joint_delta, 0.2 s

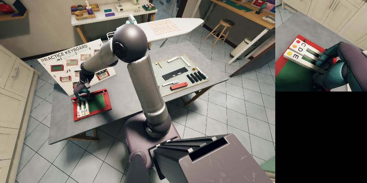R joints -20 33 19 97 38 43 -79, 393 369 90, -17 0 -99, 0 100 0, 17, tips 15 30 125, 23 62 125, 6 63 125, -10 40 66, -21 39 60. Torso joints 578. Base. Head -20 60. Camera 4 132 666, 47 -18 -87, -35 -94 0

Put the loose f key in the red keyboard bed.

R583444499541508556439510t500495500i500505500m500505500r500500499l500500500 B500500500
